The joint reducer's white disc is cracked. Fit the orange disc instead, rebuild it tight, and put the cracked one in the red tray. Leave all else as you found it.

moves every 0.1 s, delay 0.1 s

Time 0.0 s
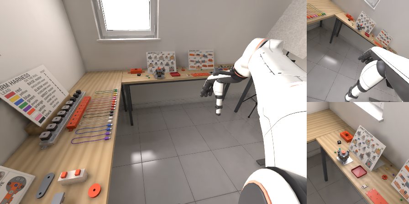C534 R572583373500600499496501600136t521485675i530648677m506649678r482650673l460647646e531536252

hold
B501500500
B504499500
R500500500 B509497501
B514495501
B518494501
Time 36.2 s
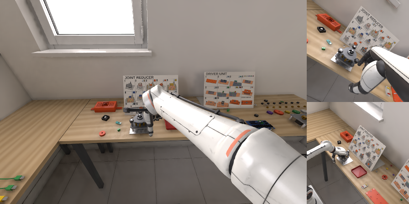C534 R496617367500600500497500600056t521513677i520618678m509562605r486557594l470555585e544538242

R491500508i501504499
R488499506i502501500
R486499502i502498501
R485500498i503495501
R487500495i502493501
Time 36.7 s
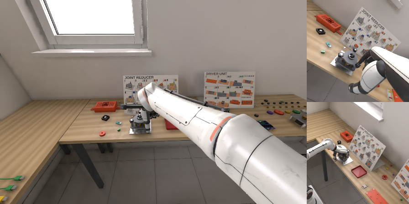C534 R491617371501600500498500600062t521512677i520629677m509562605r486557594l470555585e542537247

R490500492i502491500
R495499490i501491500
R499499489i500493500
R505499490i499496500
R509500492i499499500
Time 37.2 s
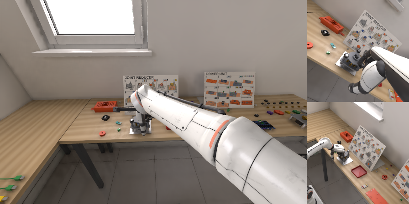C534 R487617367501600500498500600057t521512677i522619678m509562605r486557594l470555585e544537247

R513500495i499502500
R517500498
R519500502i496504500
R517500506i497508500
R513500509i497510500
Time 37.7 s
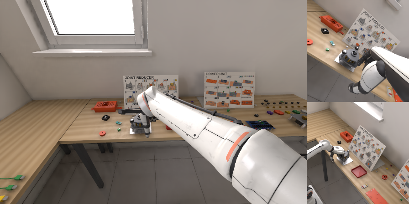C534 R493617365500600500497500600053t521513677i523612678m509562605r486557594l470555585e545538241

R508500511i498512500
R502500512i499512500
R496500512i500510500
R491500509i501506500
R487499506
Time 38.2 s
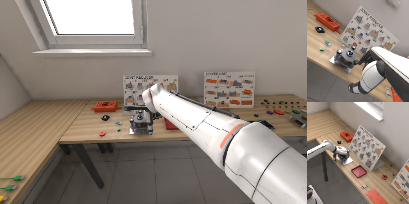C534 R495618370500600500498500600059t521513677i519624678m509562605r486557594l470555585e543537244

R486499502i502499500
R485500498i503496500
R487500494i502494500
R489500491i502492500
R495499490i501492500
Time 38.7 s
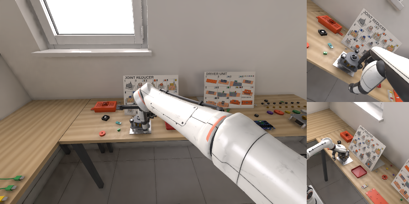C534 R488618370501600500498500600061t521512677i521627678m509562605r486557594l470555585e542536248

R500499490i500493500
R505499491i500495500
R509500492
R513500494i499499500
R517500497
